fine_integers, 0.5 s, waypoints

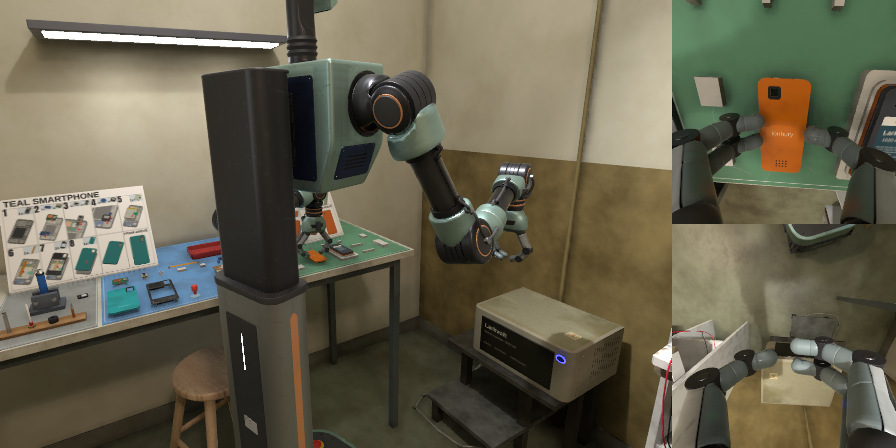R 490 -322 95, 0 0 -100, 20 98 0, 13, tips 0 -15 130, 12 14 130, -12 15 131. L 352 294 14, -4 2 -100, 94 -34 -5, 39, tips 0 29 130, 12 -26 130, -12 -29 131. Base. Camera -602 -660 511, 72 64 -27, 66 -75 -3
48986,-32177,9479,3163,31252,9,1278,0,-1538,12989,1151,1434,13041,-1152,1467,13053,35197,29403,1422,-25376,-17811,333,3884,0,2856,12954,1152,-2624,13008,-1151,-2852,13094,0,0,0

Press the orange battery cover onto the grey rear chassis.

48982,-32160,9488,3162,31244,7,1292,0,-1532,12993,1151,1459,13055,-1151,1508,13055,35315,29214,908,-25297,-17913,358,3621,0,2688,12905,1152,-2661,13067,-1151,-2626,13056,6,-1,-5
